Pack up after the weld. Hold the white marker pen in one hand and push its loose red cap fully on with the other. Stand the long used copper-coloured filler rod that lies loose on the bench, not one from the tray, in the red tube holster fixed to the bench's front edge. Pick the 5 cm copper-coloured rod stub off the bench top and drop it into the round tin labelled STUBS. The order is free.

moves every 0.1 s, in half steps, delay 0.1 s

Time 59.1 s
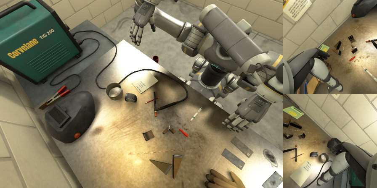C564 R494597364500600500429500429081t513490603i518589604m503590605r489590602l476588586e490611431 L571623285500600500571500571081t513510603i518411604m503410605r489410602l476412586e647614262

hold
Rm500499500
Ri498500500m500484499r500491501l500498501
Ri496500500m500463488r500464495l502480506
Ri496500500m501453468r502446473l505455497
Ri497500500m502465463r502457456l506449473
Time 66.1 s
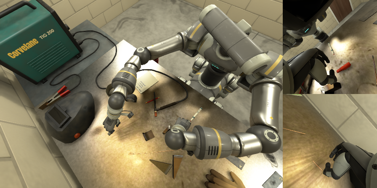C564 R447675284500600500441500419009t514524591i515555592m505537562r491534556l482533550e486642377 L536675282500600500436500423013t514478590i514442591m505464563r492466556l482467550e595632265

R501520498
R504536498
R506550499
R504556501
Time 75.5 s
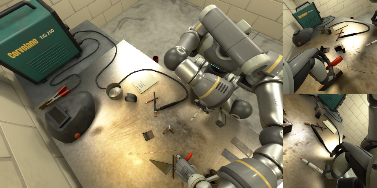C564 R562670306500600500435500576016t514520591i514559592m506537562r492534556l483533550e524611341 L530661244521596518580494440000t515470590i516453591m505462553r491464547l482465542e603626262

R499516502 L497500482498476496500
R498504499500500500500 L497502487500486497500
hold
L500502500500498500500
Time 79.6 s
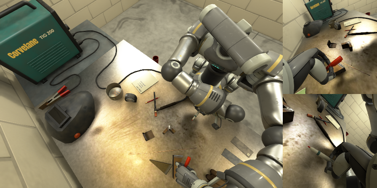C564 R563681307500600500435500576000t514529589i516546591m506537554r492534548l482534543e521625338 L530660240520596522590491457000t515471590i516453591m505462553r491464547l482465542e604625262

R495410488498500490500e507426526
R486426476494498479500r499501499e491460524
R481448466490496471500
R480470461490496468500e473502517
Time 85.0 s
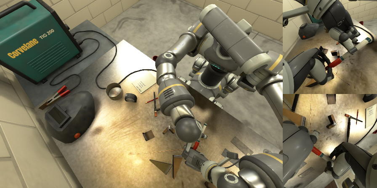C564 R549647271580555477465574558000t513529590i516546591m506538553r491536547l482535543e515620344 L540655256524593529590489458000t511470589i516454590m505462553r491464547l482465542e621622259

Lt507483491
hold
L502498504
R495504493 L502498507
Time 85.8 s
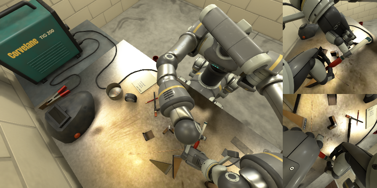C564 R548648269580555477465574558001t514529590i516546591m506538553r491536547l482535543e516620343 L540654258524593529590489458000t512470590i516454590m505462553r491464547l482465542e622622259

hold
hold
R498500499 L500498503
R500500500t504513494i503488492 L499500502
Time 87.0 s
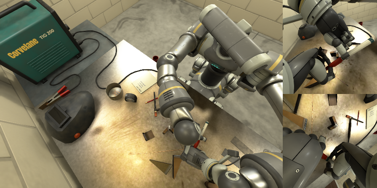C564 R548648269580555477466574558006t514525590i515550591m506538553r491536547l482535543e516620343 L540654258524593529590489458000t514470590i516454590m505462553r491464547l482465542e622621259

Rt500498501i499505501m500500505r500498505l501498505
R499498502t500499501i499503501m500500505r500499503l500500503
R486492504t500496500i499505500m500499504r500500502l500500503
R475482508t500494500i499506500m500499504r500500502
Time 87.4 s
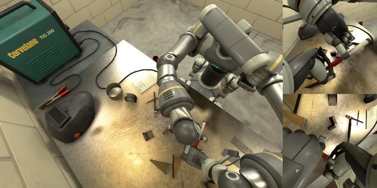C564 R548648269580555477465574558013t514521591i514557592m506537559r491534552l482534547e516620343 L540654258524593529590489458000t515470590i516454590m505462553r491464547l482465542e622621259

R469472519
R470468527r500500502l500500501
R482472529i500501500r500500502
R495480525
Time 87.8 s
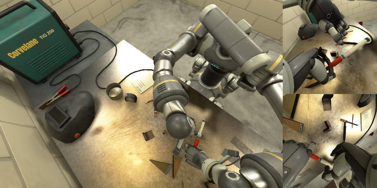C564 R541642274580555477466574558021t514516591i514562592m506536562r491534554l481534549e513618346 L540654258524593528590489458000t515470590i516454590m505462553r491464547l482465542e622621259

R501490514
R502498504l501499501
hold
hold
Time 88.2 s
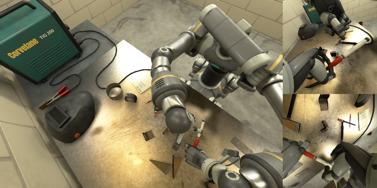C564 R542640276580555477466574558021t514516591i514562592m506536562r491534555l482533550e510616349 L540654258524593529590489458000t515470590i516454590m505462553r491464547l482465542e622621259

hold
Rt500499503i500503504m499500503
Rt500493509i501510510m499502516
Rt502483513i501520512m499519534
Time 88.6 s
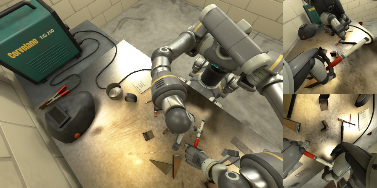C564 R542640276580555477466574558023t514515592i514565594m505536564r492534555l482533550e510616349 L540654258524593528590489458000t515470590i516454590m505462553r491464547l482465542e622621259

Rt501477509i504521508m500540538
Rt500481503i505515502m501543525
Rt498490500i504505500m501530510
Ri503502500m501520501
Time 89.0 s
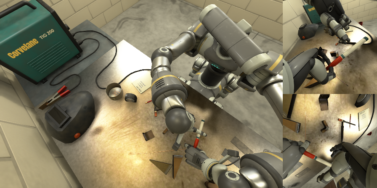C564 R542640276580555477466574558077t514492603i518588604m505575606r492534555l482533550e510616349 L540654258524593528590489458000t515470590i516454590m505462553r491464547l482465542e622621259

Rt499499500m500511499
hold
R500500503500504500500t500507501i500493501m500496499 L500500497t504482490i503515490
R502498507498512499500t500511501i500490501m500491500 L498500496
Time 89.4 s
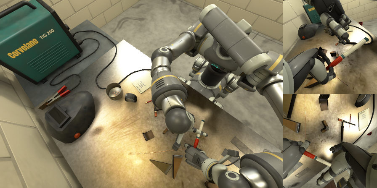C564 R542640276580555477466574558081t513490603i520589604m505589605r492534555l482533550e510616349 L540654258524593528590489458000t515470590i516454590m505462553r491464547l482465542e622621259

R505494512496522499500t500513501i500488501m500488500 L498502496
R507492516494530501500t500512500i500489500m500489500 L497502495
R509492520493534502500t500511500i500489500m500489500 L495502493
R509492520493536502500t500511500i500489500m500489500e469480550 L495504493
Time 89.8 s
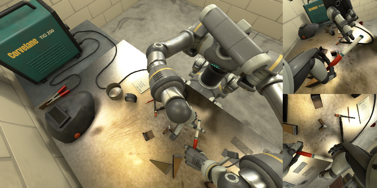C564 R543639278574554461477576561057t513505605i520574606m505575605r492534555l482533550e505615355 L540654257524593528590489458000t517470590i516454591m505462553r491464547l482465542e622622259

R508492519494536501500t500506500i500490500m500489500e475478549 L496504492
R509492520494536501500t500504500i500495500m500495500 L496504489
R509494520494536501500t500503500i500496500m500495500 L493504489
R509494518494536501500t500503500 L495504491
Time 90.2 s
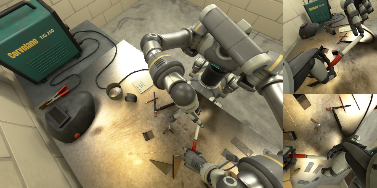C564 R544637282559553439493579561038t513513605i520564606m505565605r492534555l482533550e499611366 L539655255524593529590490458000t517470590i516454591m505462553r491464547l482465542e620622259

R509492518493536502500i500498500m500499500 L496504492
R510492519493536502500t500512498i500493499m500494499r500500499l500500499 L496504492
R510494516494536501500t500501500i500499500m500499500r500500501l500499500e494488526 L495502493t501483490i504516488
R512500510494536501500t500499500i500501500l500500501e496496515 L497502495
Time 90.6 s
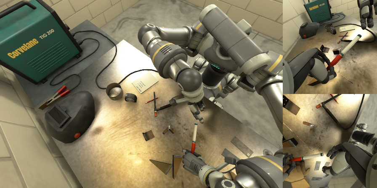C564 R545635285542550424507582557031t513518604i520560605m505562605r492534555l482533550e496606375 L538656253524593529590489458000t518470590i516454591m505462553r491464547l482465542e618623259

R512504502494538501500r500500501l500500501e497502503 L497502495
R513506497494538501500i500502500e503498497 L498502496
R514510496494536501500e504500493 L498502496
R514510496493536502500e506498489
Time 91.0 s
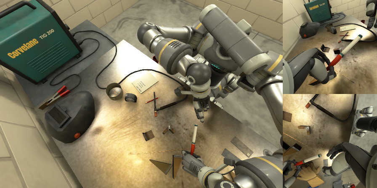C564 R547636286515546412524584548032t513517604i520561605m505561605r492534556l482533550e496606376 L537656252524593529590489458000t517470590i516454591m505462553r491464547l482465542e617624259

R512510495493536502500e508502481
R512510492494536501500e511498480
R514512493494536501500e513500475
R515510494493538502500e516500471
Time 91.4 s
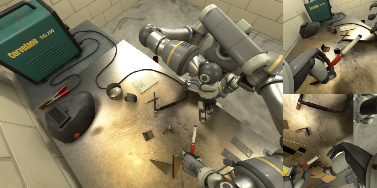C564 R549638284493542409533587537032t513517604i520562605m505561605r492534556l482533550e498605373 L537657252524593529590489458000t517470590i516454591m505462553r491464547l482465542e616624259

R514512493494538501500e517504467
R510510490494536501500e521498468
R509508495494530501500e522490477
R508506496494522501500e518488484
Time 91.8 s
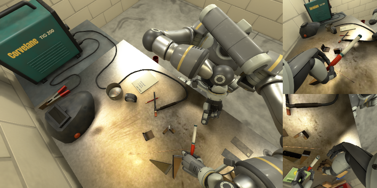C564 R552641283465537414542589521032t513517604i520562605m505561605r492534556l482533550e502606366 L537657252524593529590489458000t517470590i516454591m505462553r491464547l482465542e616624259

R504504498497514500500
R501502498 L500500500t500483490
hold
hold
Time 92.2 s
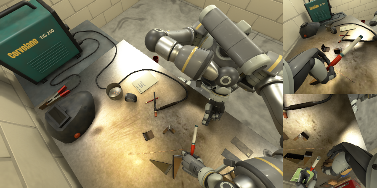C564 R552641282457535417543589515032t513517604i520562605m505561605r492534556l482533550e504604364 L537657252524593529590489458000t516470590i516454591m505462553r491464547l482465542e616624259

hold
hold
hold
R499502502
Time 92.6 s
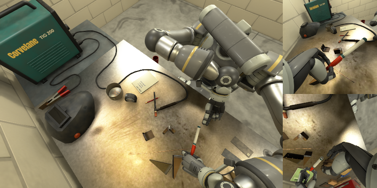C564 R552641282457535417543589516032t513517604i520562605m505561605r492534556l482533550e504604364 L537656252524593529590489458000t515470590i516454591m505462553r491464547l482465542e617624259

L500500500
hold
hold
hold
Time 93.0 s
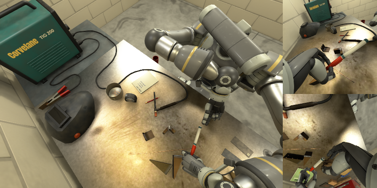C564 R552641283457535417543589516032t513517604i520562605m505561605r492534556l482533550e504604364 L537657252524593528590489458000t515470590i516454591m505462553r491464547l482465542e616624259

hold
hold
hold
hold
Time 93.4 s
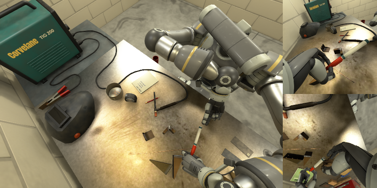C564 R552641283458535417543589516032t513517604i520562605m505561605r492534556l482533550e504604364 L537656252524593528590489458000t514470590i516454591m505462553r491464547l482465542e616624259

hold
hold
hold
hold
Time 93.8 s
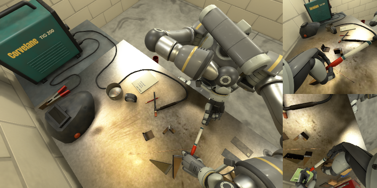C564 R552641283458535417543589516032t513517604i520562605m505561605r492534556l482533550e504604364 L537656252524593528590489458000t514470590i516454591m505462553r491464547l482465542e616624259

hold
hold
hold
hold
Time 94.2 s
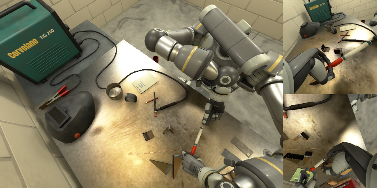C564 R552641283458535417543589516032t513517604i520562605m505561605r492534556l482533550e504604364 L537656252524593528590489458000t514470590i516454591m505462553r491464547l482465542e616624259

hold
hold
hold
hold
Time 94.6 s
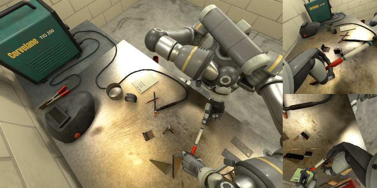C564 R552641283458535417543589516032t513517604i520562605m505561605r492534556l482533550e504604364 L537656252524593528590489458000t513470590i516454591m505462553r491464547l482465542e616624259

hold
hold
hold
hold
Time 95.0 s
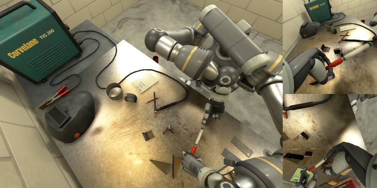C564 R552641283458535417543589516032t513517604i520562605m505561605r492534556l482533550e504604364 L537656252524593528590489458000t513470590i516454591m505462553r491464547l482465542e616624259

hold
hold
hold
hold
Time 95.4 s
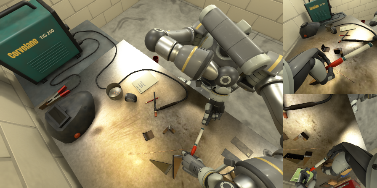C564 R552641283458535417543589516032t513517604i520562605m505561605r492534556l482533550e504604364 L537656252524593528590489458000t513470590i516454591m505462553r491464547l482465542e616624259

hold
hold
hold
hold
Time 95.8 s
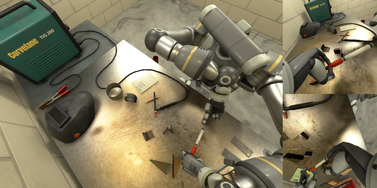C564 R552641283458535417543589516032t513517604i520562605m505561605r492534556l482533550e504604364 L537656252524593528590489458000t513470590i516454591m505462553r491464547l482465542e616624259

Lt506483490
hold
hold
hold
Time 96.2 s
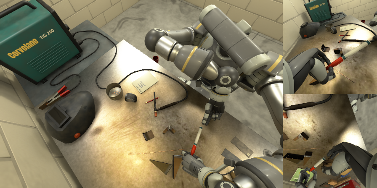C564 R552641283458535417543589516032t513517604i520562605m505561605r492534556l482533550e504604364 L537656252524593528590489458000t515470590i516454591m505462553r491464547l482465542e616624259

hold
hold
hold
hold
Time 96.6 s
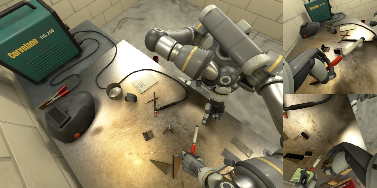C564 R552641283458535417543589516032t513517604i520562605m505561605r492534556l482533550e504604364 L537656252524593528590489458000t517470590i516454590m505462553r491464547l482465542e616624259

hold
hold
hold
Lt501482489i504516489
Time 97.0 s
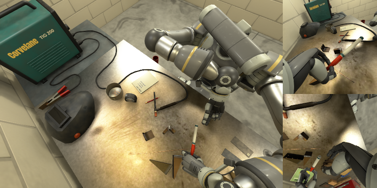C564 R552641283458535417543589516032t513517604i520562605m505561605r492534556l482533550e504604364 L537656252524593528590489458000t517470590i516454590m505462553r491464547l482465542e616624259

hold
hold
hold
hold
